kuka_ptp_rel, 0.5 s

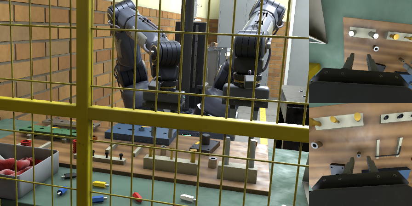R joints -26 57 9 65 -26 72 42, 535 52 77, 0 0 -100, 1 -100 0, 38. L joints 4 40 6 67 -24 75 7, 577 271 113, 0 -1 -100, 1 -100 1, 38. Torso joints 480. Base. Camera 1566 296 376, -95 -25 -20, -26 96 4

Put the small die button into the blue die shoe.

R: PTP_REL {A1 -0.27, A2 1.45, A3 -0.24, A4 -0.05, A5 -0.17, A6 -1.31, A7 0.58}
L: PTP_REL {A1 1.07, A2 1.31, A3 -0.23, A4 -1.57, A5 0.05, A6 -0.24, A7 -1.36}
